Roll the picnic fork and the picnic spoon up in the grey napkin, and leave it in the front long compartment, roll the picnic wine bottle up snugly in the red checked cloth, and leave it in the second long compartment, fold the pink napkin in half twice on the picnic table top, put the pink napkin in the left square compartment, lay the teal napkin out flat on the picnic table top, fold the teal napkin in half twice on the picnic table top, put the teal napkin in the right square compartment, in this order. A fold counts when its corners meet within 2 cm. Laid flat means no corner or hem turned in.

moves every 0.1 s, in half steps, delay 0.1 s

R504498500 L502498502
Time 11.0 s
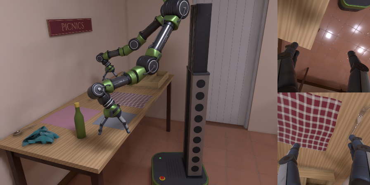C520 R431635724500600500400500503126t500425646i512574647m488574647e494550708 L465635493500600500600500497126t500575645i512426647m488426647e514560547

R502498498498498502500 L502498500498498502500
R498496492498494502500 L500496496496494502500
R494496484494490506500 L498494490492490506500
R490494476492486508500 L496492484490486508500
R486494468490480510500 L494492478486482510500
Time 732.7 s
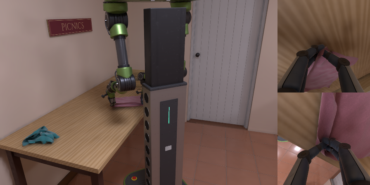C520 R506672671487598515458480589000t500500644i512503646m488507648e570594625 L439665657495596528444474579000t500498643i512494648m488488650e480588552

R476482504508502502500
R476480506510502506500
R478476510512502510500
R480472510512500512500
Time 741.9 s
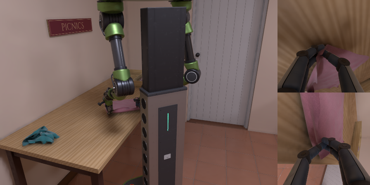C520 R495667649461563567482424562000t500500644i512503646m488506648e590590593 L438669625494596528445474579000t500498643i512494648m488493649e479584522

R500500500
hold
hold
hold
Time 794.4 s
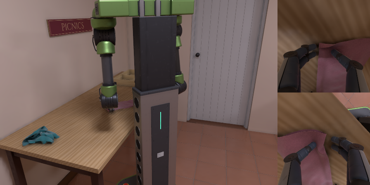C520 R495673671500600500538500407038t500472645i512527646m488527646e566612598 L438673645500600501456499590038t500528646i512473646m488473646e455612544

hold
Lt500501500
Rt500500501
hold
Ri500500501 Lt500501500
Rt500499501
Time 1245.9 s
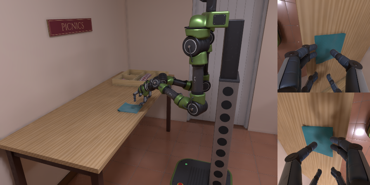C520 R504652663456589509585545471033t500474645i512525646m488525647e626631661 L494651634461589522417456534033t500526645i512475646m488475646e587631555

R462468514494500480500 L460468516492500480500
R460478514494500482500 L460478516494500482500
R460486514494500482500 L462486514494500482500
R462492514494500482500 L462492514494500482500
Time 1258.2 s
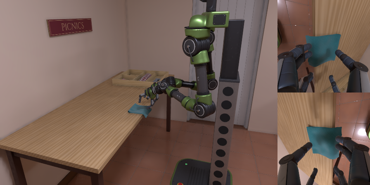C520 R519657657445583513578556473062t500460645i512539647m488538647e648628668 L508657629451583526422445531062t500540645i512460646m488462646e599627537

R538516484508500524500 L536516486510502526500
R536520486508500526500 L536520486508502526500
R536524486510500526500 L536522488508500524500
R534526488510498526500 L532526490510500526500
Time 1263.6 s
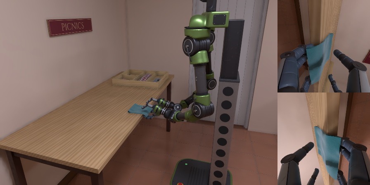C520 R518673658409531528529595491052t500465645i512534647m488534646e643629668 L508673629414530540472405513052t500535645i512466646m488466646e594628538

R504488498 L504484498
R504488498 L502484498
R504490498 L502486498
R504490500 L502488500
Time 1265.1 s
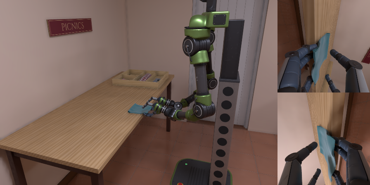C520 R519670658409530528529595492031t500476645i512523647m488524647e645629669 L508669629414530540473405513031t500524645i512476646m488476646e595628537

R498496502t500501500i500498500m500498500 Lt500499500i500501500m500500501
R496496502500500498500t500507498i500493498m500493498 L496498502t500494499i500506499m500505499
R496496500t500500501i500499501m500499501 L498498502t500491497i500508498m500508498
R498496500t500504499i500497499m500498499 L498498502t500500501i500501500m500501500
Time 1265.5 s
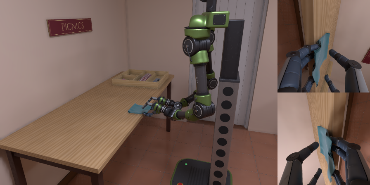C520 R518670658409531528530595492023t500480644i512519646m488520646e645629669 L507669629413530540473405513023t500519644i512481646m488479646e595628537

Rt500498501i500502501m500502501 Lt500496499i500504499m500504499
Rt500498501 Lt500505503i500496502m500498502
Rm500501501 Li500497501
Lm500498501
hold
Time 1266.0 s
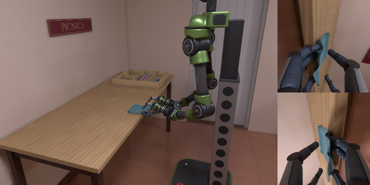C520 R518669658409531528530595492026t500478646i512521647m488521647e645629669 L507669629413530540473405513024t500521645i512480646m488479647e595628537

Rt500501500i500499500m500499500 Lt500499500i500501500m500501500
Rt500505500i500495500m500495500 Lt500494500i500505500m500505500
hold
Rt500505500i500495500m500495500 Lt500494500i500505500m500505500
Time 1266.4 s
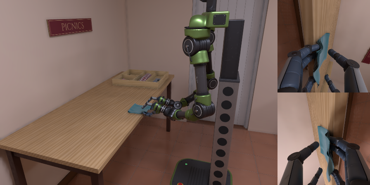C520 R518669658409531528530595492020t500481646i512518647m488518647e645629669 L507669629413530540473405513018t500518646i512482646m488482647e595628537

Rt500505500i500495500m500494500 Lt500494500i500505500m500505500
Rt500505500i500495500m500495500 Lt500494500i500505500m500505500
Rt500505500i500495500m500494500 Lt500494500i500505500m500505500
Rt500505500i500495500m500494500 Lt500494500i500505500m500505500
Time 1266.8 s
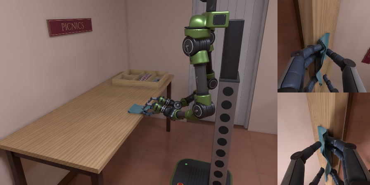C520 R518669658409531528530595492009t500487646i512512647m488512647e645629669 L507669629413530540473405513006t500511646i512488646m488487647e595628537

Rt500505500i500495500m500494500 Lt500494500i500505500m500505500
Rt500505500i500494500m500494500 Lt500494500i500505500m500506500
Rt500505500i500494500m500494500 Lt500494500i500505500m500506500
Rt500506499i500493499m500493499 Lt500494499i500506499m500507499
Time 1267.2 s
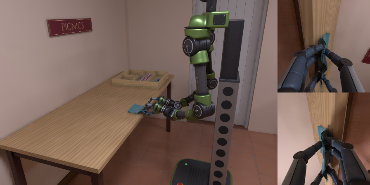C520 R518669658409531528530595492001t500490647i512509648m488508648e645629669 L507669629413530540473405513000t500507647i512491648m488491648e595628537

Rt500502499i500492499m500492499 Lt500497498i500507499m500508498
Rt500505498i500495498m500495498 Li500508499m500505498
Rt500511495i500491496m500490496 Lt500497498i500508499m500504498
Rt500518492i500487493m500487493 Lt500491496i500505497m500506497
Rt500520490i500485492m500484492 Lt500485494i500508495m500510496
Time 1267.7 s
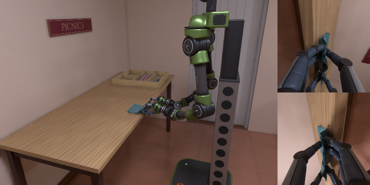C520 R518669658409531528530595492000t500490647i512507648m488506648e645629669 L507669629413530540473405513000t500508647i512494648m488493648e595628537

Ri500485493 Lt500480491i500512493m500514494
Lt500481490i500514493m500515493
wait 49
R500498500 L500498500
R498492502498500498500 L498494500500500498500
R496486502 L496486502498500496500
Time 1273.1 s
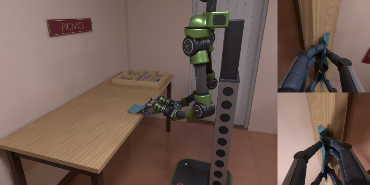C520 R518669658409532528530595491000t500490646i512507648m488506648e645629669 L507669630414531540472405513000t500506646i512493648m488493648e595628537

R492476504496500494500 L492476502496500492500
R488468504496500490500 L488468502496500490500
R482458508496500486500 L482458504496500486500
R478452510496500484500 L478450504496500484500
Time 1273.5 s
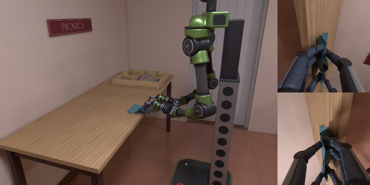C520 R516665659411537527535593489000t500490646i512507648m488506648e647628669 L505664630415536539467407515000t500506646i512493648m488493648e597627536

R474446512494500482500 L474444508494500482500
R470444510492500482500 L470440510492500482500
R468442510492500480500 L468440512492500480500
R466442510494500480500 L464440512494500480500
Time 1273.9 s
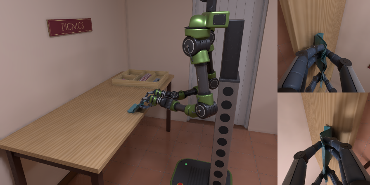C520 R511656661416547525545588485000t500490646i512507648m488506648e647628668 L500656632420547537457412519000t500506646i512493648m488493648e598627537

R464442512494498480500 L462442514494500480500
R460442512494498482500 L460442514494500482500
R458444514492500482500 L458442516492500482500
R456444515492500482500 L458444518492500482500
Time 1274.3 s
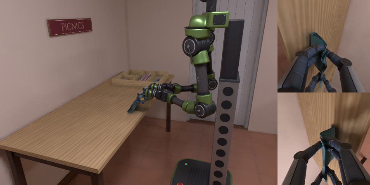C520 R504647663421558523555582482000t500490646i512507648m488506648e642630665 L493647634426557535447418522000t500506646i512493648m488493648e597629542

R456446517494500482500 L456446519494500482500
R454448519494498482500 L456448519494502480500
R454450517494498480500 L454450517494502480500
R452450517494500480500 L452450519492502480500
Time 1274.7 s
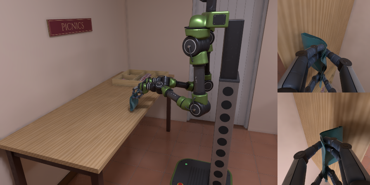C520 R496639666428566520563575478000t500490646i512507648m488506648e632631662 L486638637433566533439425525000t500506646i512493648m488493648e591631551

R452452517494500480500 L452452519492500482500
R452452517494500482500 L450452519492500482500
R452454517494498484500 L452454519494502484500
R452456517494500484500 L452454521494502484500
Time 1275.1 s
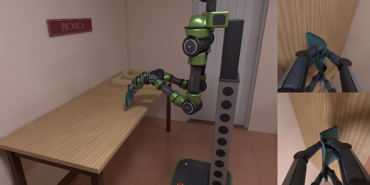C520 R488632669435574517570567476000t500490646i512507648m488506648e618631661 L477631640440574530431433528000t500506646i512493648m488493648e581631562

R450456519494500484500 L454456521494502486500
R448456521496500486500 L452458521494502486500
R450458523496500486500 L450460523494502486500
R452460525496500486500 L448462523496500486500
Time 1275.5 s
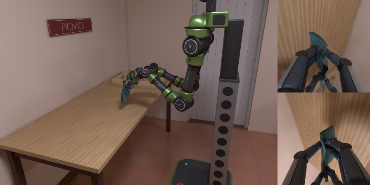C520 R480625672442580515576560474000t500490646i512507648m488506648e603628661 L469624644447580528426440531000t500506646i512493648m488493648e570629572

R452462525494502486500 L448462525496500486500
R450462525494502486500 L448462525496500486500
R448462525494502486500 L448462525494500486500
R448464525496500488500 L448462525494500486500
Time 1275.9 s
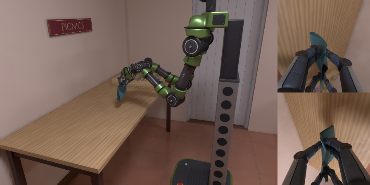C520 R471619677449585513580552471000t500490646i512507648m488506648e589624662 L460619648454585525422447533000t500506646i512493648m488493648e557625581

R450466525496500488500 L450466525494502488500
R454468525496500488500 L454470525496502488500
R460472522496500490500 L460474522496500490500
R468476520496502492500 L466476520498500492500
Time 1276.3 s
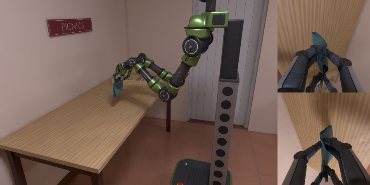C520 R463614681455589510584546470000t500490646i512507648m488506648e577617665 L452614653460589523418454535000t500506646i512493648m488493648e547618588

R474482514498502494500 L472482516498500494500
R482486510498500496500 L480486512
R490490506 L488490506
R496494502500500498500 L496494502500500498500
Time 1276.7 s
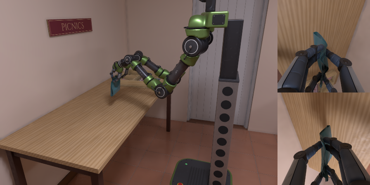C520 R459612683458590509585543469000t500490646i512507648m488506648e571614666 L448612655463590522417457535000t500506646i512493648m488493648e542615592

R500496500
hold
hold
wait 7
B500498500
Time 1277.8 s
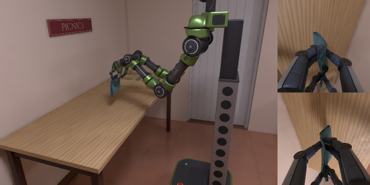C520 R459612683459591510585542469000t500490646i512507648m488506648e571613666 L448611655463590522417458535000t500506646i512493648m488493648e541614592

B501493500
B503487500
B504481500
B505476500
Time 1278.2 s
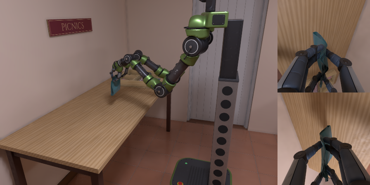C520 R460612688459591510585542469000t500490646i512507648m488506648e572613671 L448612659463590522417458535000t500506646i512493648m488493648e542614597

B506471500
B507466500
B507462500
B508458500
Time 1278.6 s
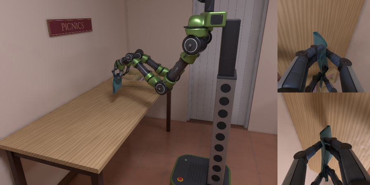C520 R462612702459591510585542469000t500490646i512507648m488506648e574613685 L451612674463590522417458535000t500506646i512493648m488493648e545614612

B509454500
B510450501
B511446501
B512442500
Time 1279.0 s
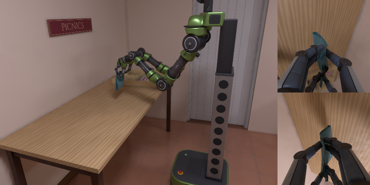C520 R466612724459591510585542469000t500490646i512507648m488506648e579613707 L455612696463590522417458535000t500506646i512493648m488493648e549614633

B512439500
B513437500
B513434500
B514432501
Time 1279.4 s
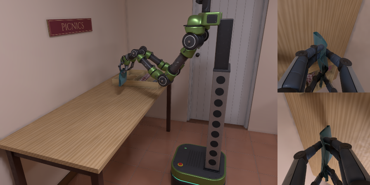C520 R472612752459591510585542469000t500490646i512507648m488506648e584613735 L461611724463590522417458535000t500506646i512493648m488493648e554614661

B514431501
B514429500
L502498500 B514428500
B515428501
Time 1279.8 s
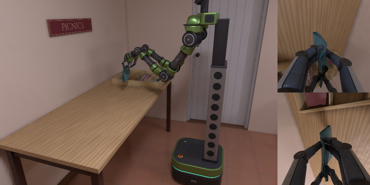C520 R477612783459591509585542469000t500490646i512507648m488506648e589613766 L466612755463590522416458535000t500506646i512493648m488493648e560614692

B515428501
B514428500
B514428500
B514429500
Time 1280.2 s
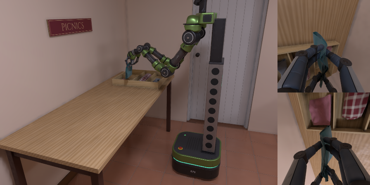C520 R483612814459591509585542469000t500490646i512507648m488506648e595613798 L472612786463590522416458535000t500506646i512493648m488493648e566614724

B514431501
B514433501
B513435500
B512437500
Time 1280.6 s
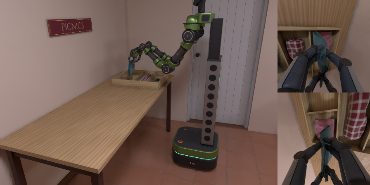C520 R489612844459591509585542469000t500490646i512507648m488506648e601613827 L478611816463590522416458535000t500506646i512493648m488493648e572614753

B512440500
B512443501
B511447501
B510450500
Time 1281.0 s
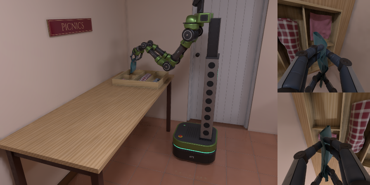C520 R493612869459591509585542470000t500490646i512507648m488506648e605613853 L482611841463590521416458535000t500506646i512493648m488493648e576614779

B509454500
B508459500
B507463500
B507468500
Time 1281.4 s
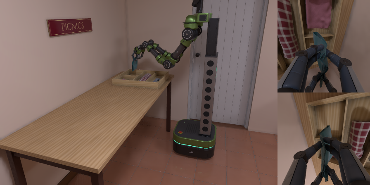C520 R497612888459591509585542469000t500490646i512507648m488506648e609614871 L486611860463590521416458535000t500506646i512493648m488493648e580614797

B506473501
B504478500
B503482500
B503488500
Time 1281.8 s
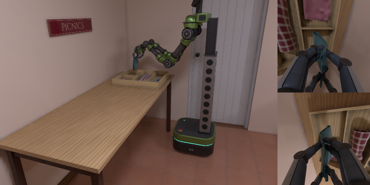C520 R498612898459591509586542470000t500490646i512507648m488506648e610614882 L487612870463590521416458535000t500506646i512493648m488493648e582614807

B502493500
hold
hold
hold
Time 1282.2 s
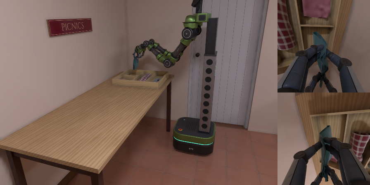C520 R499612900459591509586542470000t500490646i512507648m488506648e611614883 L488611872463590521416458535000t500506646i512493648m488493648e582614809

hold
hold
hold
hold
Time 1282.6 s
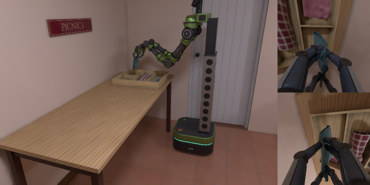C520 R499612900459591509585542470000t500490646i512507648m488506648e611613883 L488611871463590522416458535000t500506646i512493648m488493648e582614809

hold
hold
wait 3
R498500502 L498500504
R492502506 L492502508
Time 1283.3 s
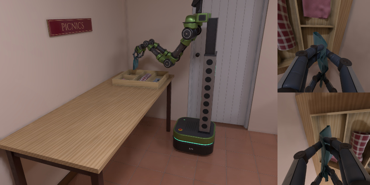C520 R499612900459591509585542470000t500490646i512507648m488506648e611613883 L488611871463590522416458535000t500506646i512493648m488493648e582614809

R484504510 L484504512
R476506514 L476508516
R470510520 L470510520
R464514524 L464512524
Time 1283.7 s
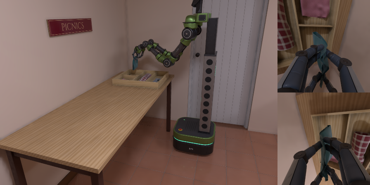C520 R495613901459591509586542470000t500490646i512507648m488506648e608612884 L484613874463590521416458535000t500506646i512493648m488493648e579612811

R460518528 L460516526
R458520528 L458518528
R458522528 L460524528
R458522526500498500500 L462524526
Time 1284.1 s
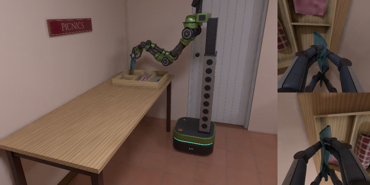C520 R488616906459591509586542470000t500490646i512507648m488506648e604608887 L477616878463591521416458535000t500506646i512493648m488493648e575608814

R460526524 L464526522
R462528520 L464528518
R466530516 L464530514
R468532514 L466532512
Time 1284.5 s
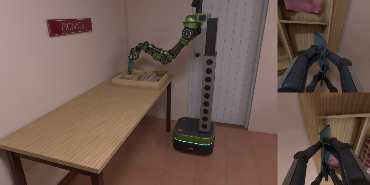C520 R481621910459591509586541470000t500490646i512507648m488506648e600605889 L471621883463591521416458535000t500506646i512493648m488493648e572605816

R470536514 L468536510
R470538514 L468538512
R472542514 L470542510
R474542512 L474542510
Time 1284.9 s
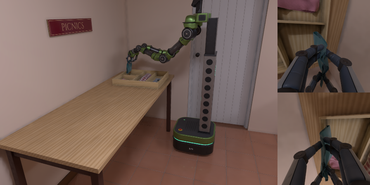C520 R476627913459591509586541470000t500490646i512507648m488506648e597601890 L465627885463591521416458535000t500506646i512493648m488493648e569601817

R480542508 L480542508
R486542504 L486542504
R494538502 L494538502
R500536500 L498536500
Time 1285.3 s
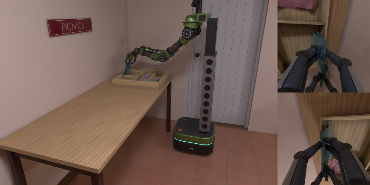C520 R472635914459591509586541470000t500490646i512507648m488506648e595599890 L461634886463591521416458535000t500506646i512493648m488493648e567599818

R502534498 L502534500
R504532496 L504532498
R508530494 L508530498
R512528494 L512530494
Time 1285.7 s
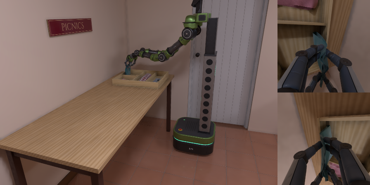C520 R472641914459591509586541470000t500490646i512507648m488506648e596600890 L461640886463590522416458535000t500506646i512493648m488493648e567599818

R520526492500500498500 L520528492500498500500
R526524490 L528526490500498498500
R530524488 L532524488
R530526490498500496500 L530524486498500496500
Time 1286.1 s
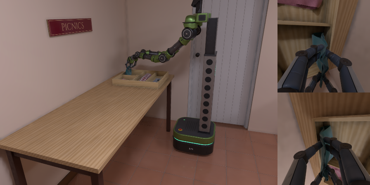C520 R475646913460591509586541470000t500490646i512507648m488506648e599603889 L464646885464591521416458534000t500506646i512493648m488493648e570603816

R528524490 L528524488
R528524492498500494500 L526522490498500496500
R526522492 L526522490498500494500
R524518492498500496500 L524520490
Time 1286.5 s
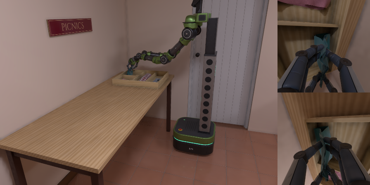C520 R479650911462592508587538470000t500490646i512507648m488506648e602606889 L469650883465592520415460534000t500506646i512493648m488493648e573606815

R520514492498500496500 L520516492498500496500
R518512494 L518514494498500496500
R514510496 L514508496
R512506496500500498500 L512504496
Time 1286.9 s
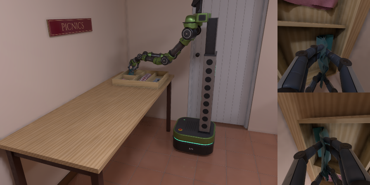C520 R482653910464593507588536470000t500490646i512507648m488506648e604608888 L472653882468593519414463535000t500506646i512493648m488493648e575608814

hold
R506500498 L506500498
hold
hold
